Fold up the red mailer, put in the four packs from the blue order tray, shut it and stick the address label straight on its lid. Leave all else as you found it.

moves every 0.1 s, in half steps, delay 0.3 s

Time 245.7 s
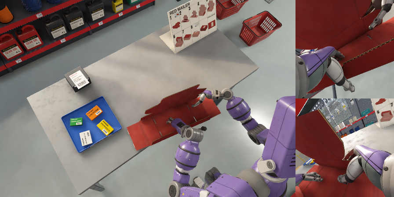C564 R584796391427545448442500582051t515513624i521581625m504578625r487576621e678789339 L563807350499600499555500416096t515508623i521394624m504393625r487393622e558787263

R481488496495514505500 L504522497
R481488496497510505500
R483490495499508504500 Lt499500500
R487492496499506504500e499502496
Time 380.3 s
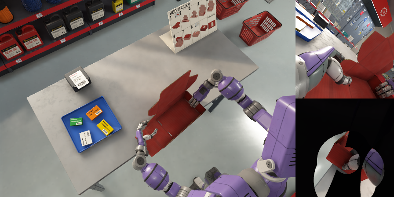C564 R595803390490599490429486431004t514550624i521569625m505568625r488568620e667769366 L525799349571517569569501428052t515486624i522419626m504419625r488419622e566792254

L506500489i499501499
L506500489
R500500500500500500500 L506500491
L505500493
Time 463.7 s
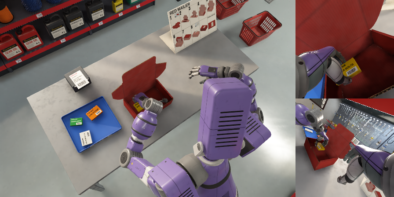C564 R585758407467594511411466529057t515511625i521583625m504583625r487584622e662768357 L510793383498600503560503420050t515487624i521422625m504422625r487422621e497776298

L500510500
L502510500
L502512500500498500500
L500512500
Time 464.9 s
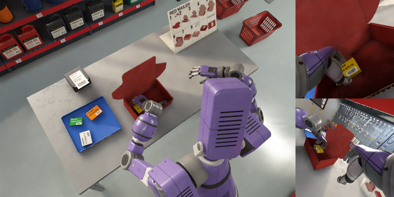C564 R585758407467594511411466529057t515511625i521583625m504583625r487584622e662768357 L510801383498600502560503420050t515487624i521422625m504422625r487422621e499778296

L500512502
L500512500e495498497
L500510500
hold
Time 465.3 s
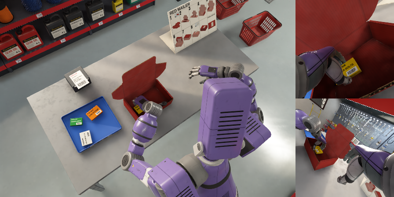C564 R585758407467594511411466529057t515511625i521583625m504583625r487584622e662768357 L510803383498600503560503420050t515487624i521422625m504422625r488422622e499779295

L500502500
L500502500
L500504500
hold
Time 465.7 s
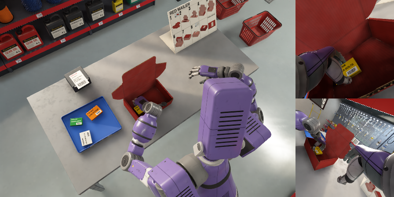C564 R585758407467594511411466529057t515511625i521583625m504583625r487584622e662768357 L510805383498600503560503420050t515487624i520422625m504422625r488422622e498779295

L500502498
L500502498
L500504498
hold
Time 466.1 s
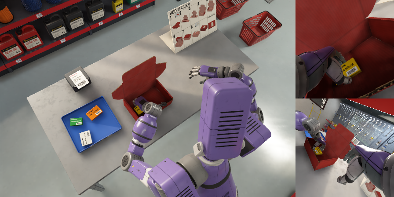C564 R585758407467594511411466529057t515511625i521583625m504583625r487584622e662768357 L510806383498600503560503420050t515487624i520422625m504422625r488422622e499779294

L500498500
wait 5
L500500500t500484498i500509499m500505499r500502500
Lt500495500i500503500m500502500r500501500
Lt500501500i500499500m500499500r500499500
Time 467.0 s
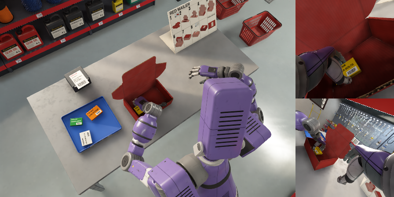C564 R585758407467594511411466529057t515511625i521583625m504583625r487584622e662768357 L510806383498600503560503420051t515488625i521422625m504422625r488422622e499779294

Lt500501500i500499500m500499500r500498500
Lt500501500i500498500m500498500r500498500
Lt500502500i500498500m500497500r500497500
Lt500506500i500494500m500494500r500493500
Lt500509500i500490500m500490500r500489500
Lt500506500
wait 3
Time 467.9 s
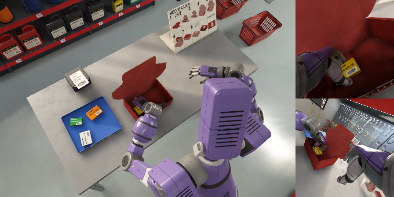C564 R585758407467594511411466529057t515511625i521583625m504583625r487584622e662768357 L510806383498600503560503420066t515494625i521414626m504414626r488413622e499779294

L500486498
L500470498
L498452500
L498442500
L493436497
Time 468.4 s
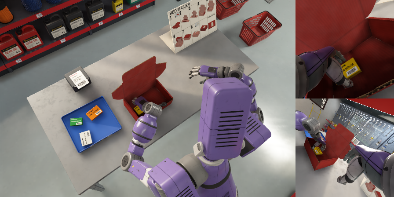C564 R585758407467594511411466529057t515511625i521583625m504583625r487584622e662768357 L510805383498600502560503420073t515497625i521410625m504409625r488408622e499779294

L488436492
L481436487
L476442484
L465458476e470482492
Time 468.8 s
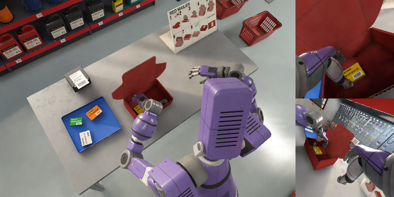C564 R585758408467594511411466529057t515511625i521583625m504583625r487584622e662768357 L510794382498600503560503420073t515497625i521410625m504409625r488408622e497776298

L455476468500498500500
L448486464500496500500
L447494462500496500500
L446498464500496500500
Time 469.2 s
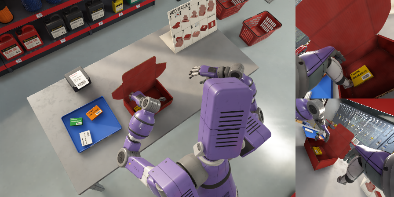C564 R585758408467594511411466529057t515511625i521583625m504583625r487584622e662768357 L505782379498600503560503420073t515497625i521410625m504409625r488408622e493772299

L446500466
L442498467500496500500
L442500465498496500500
L444498464498496500500
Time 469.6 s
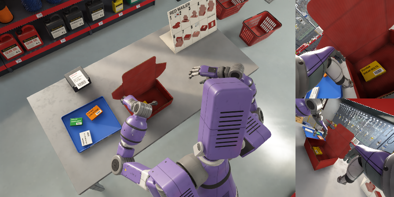C564 R585758407467594511411466529057t515511625i521583625m504583625r487584622e662768357 L494780371498600503562504422073t515497625i521410625m504409625r488408622e487772290

L442498465500496500500e472488453
L442500465500496500500
L443500469500496500500
L440502475500494500500
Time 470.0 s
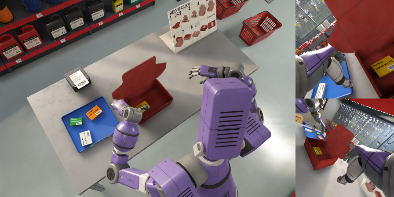C564 R585758407467594511411466529057t515511625i521583625m504583625r487584622e662768357 L482780364498600503564503423073t515497625i521410625m504409625r488408622e482771281

L437506482500494500500
L435510493500496500500
L435512501500496500500
L436516509500494500500
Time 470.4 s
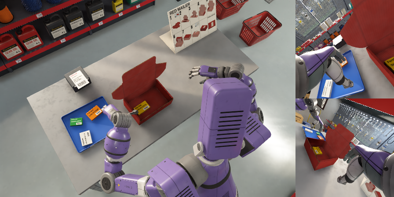C564 R585758407467594511411466529057t515511625i521583625m504583625r487584622e662768357 L469780357498600503567503426073t515497625i521410625m504409625r488408622e477769272

L440518514500494502500
L444520524500494502500
L449524531
L459530539500496500500
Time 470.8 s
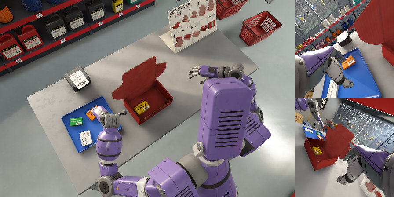C564 R585758407467594511411466529057t515511625i521583625m504583625r487584622e662768357 L457782356498600502569503427073t515497625i521410625m504409625r488408622e475767269

L466536544
L473540546
L476542544
L481536536
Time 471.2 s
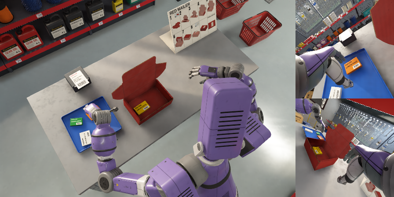C564 R585758407467594511411466529057t515511625i521583625m504583625r487584622e662768357 L444787362498600502572503430073t515497625i521410625m504409625r488408622e475766274

L489526527
L495514515
hold
hold
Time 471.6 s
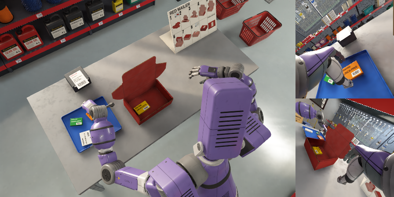C564 R585758408467594511411466529057t515511625i521583625m504583625r487584622e662768357 L439796371498600502572502431073t515497625i521410625m504409625r488408622e477766283

hold
L500504500
L502508498
L502512498
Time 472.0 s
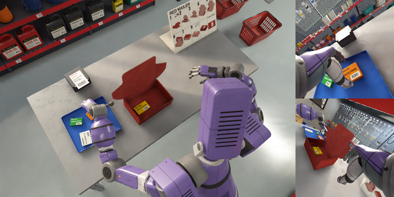C564 R585758407467594511411466529057t515511625i521583625m504583625r487584622e662768357 L438797373498600502572503431073t515497625i521410625m504409625r488408622e478766284

L500512500
L500512500500498500500
L500512500
L500512500
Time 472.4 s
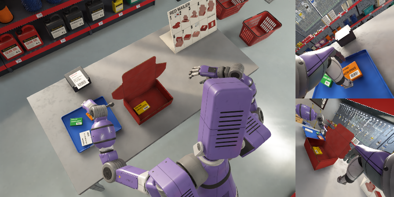C564 R585758407467594511411466529057t515511625i521583625m504583625r487584622e662768357 L438799373498600502572503431073t515497625i521410625m504409625r488408622e478766284

L500510502
L502510500
L502512500
L502512500500500502500
